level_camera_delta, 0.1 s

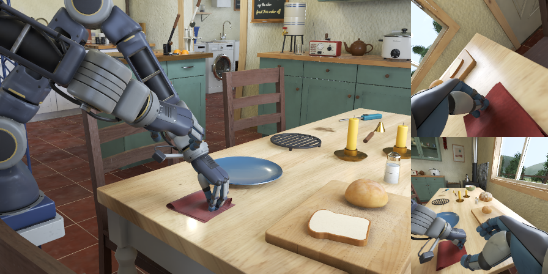R -59 207 735, -5 71 70, 100 0 8, 52, tips 13 7 104, 17 72 105, 4 72 105, -10 73 102. L 14 408 854, 1 100 -1, -82 1 58, 0, tips 11 -43 103, 18 -40 105, 4 -42 106, -10 -38 102. Camera 423, 0 27 96, 100 0 0

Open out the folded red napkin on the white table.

R500500500500500500501t500500500i500500500m500501500r500500500 L500497501t506470482i497518490m500511494r500500500
